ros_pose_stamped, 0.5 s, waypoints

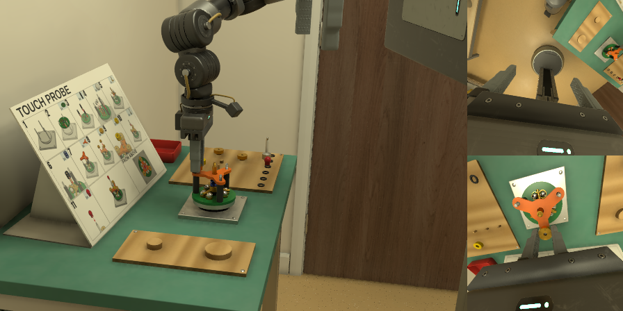R 463 -326 96, -1 0 -100, 34 94 0, 24. L 365 128 452, 0 0 -100, 0 -100 0, 110. Camera 638 967 592, -18 -92 -34, -98 18 3
right_pose: {position: {x: 0.4628, y: -0.3256, z: 0.0956}, orientation: {x: -0.173, y: -0.985, z: 0.002, w: 0.002}}
right_gripper: {position: 0.0241}
left_pose: {position: {x: 0.3653, y: 0.1276, z: 0.4522}, orientation: {x: 1.000, y: 0.000, z: 0.000, w: 0.000}}
left_gripper: {position: 0.1100}

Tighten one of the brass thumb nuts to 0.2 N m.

right_pose: {position: {x: 0.4629, y: -0.3258, z: 0.0954}, orientation: {x: -0.171, y: -0.985, z: 0.002, w: 0.002}}
right_gripper: {position: 0.0391}
left_pose: {position: {x: 0.3655, y: 0.1269, z: 0.4523}, orientation: {x: 1.000, y: 0.000, z: 0.000, w: 0.000}}
